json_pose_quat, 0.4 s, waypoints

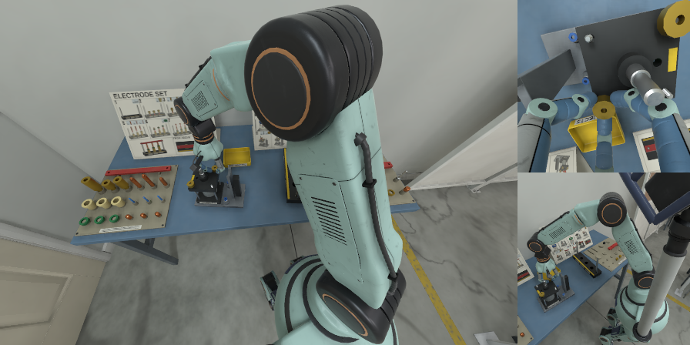R 460 171 1007, -1 0 -100, 92 38 -1, 18, tips 0 -17 146, 15 8 146, -15 10 146. Base. Head -24 54. Camera 39 180 1520, 53 -24 -81, -41 -91 0
{"arm": {"position": [0.460, 0.171, 1.007], "rotation": [0.003, -0.555, -0.832, 0.001], "gripper": 0.018, "thumb": [0.000, -0.017, 0.146], "index": [0.015, 0.008, 0.146], "middle": [-0.015, 0.010, 0.146]}, "base": [0.000, 0.000, 0.000], "head": [-0.419, 0.948]}

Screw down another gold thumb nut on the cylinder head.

{"arm": {"position": [0.463, 0.173, 1.008], "rotation": [0.005, -0.691, -0.723, -0.003], "gripper": 0.003, "thumb": [0.000, 0.010, 0.130], "index": [-0.016, -0.007, 0.122], "middle": [0.014, -0.010, 0.122]}}
